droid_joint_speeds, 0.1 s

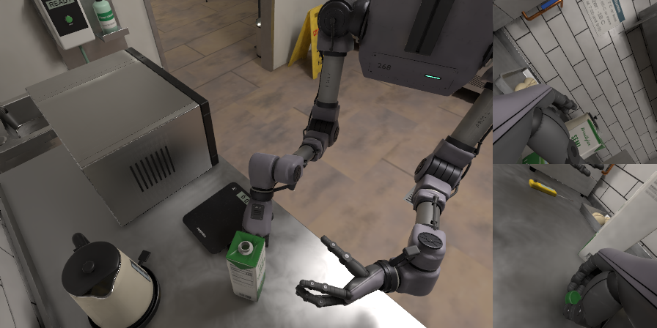R joints 13 -6 101 5 -79 -19, 538 -201 15, 0 0 -100, 95 32 0, 19, tips 14 30 124, 22 62 125, 5 65 125, -12 58 122, -31 60 109. L joints 24 -10 85 74 -53 23, 627 -32 204, -2 -99 14, -100 2 0, 96, tips 15 12 123, 26 -102 125, 5 -106 126, -16 -106 122, -40 -102 103. Torso joints 529. Base. Camera 912 -1 812, -56 -37 -74, -50 87 -5

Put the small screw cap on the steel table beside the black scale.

[0.00, 0.00, 0.00, 0.00, 0.00, 0.00, 0.95, -0.011, -0.098, 0.020, 0.000, 0.038, 0.009, 0.000, 0.031, 0.010, 0.000, 0.000, 0.000, 0.000, 0.000, 0.000, 0.00, 0.00, 0.00, 0.00, 0.00, 0.00, 0.00, 0.000, 0.000, 0.000, 0.000, 0.000, 0.000, 0.000, 0.000, 0.000, 0.000, 0.000, 0.000, 0.000, 0.000, 0.000, 0.000, 0.000, 0.000, 0.00]
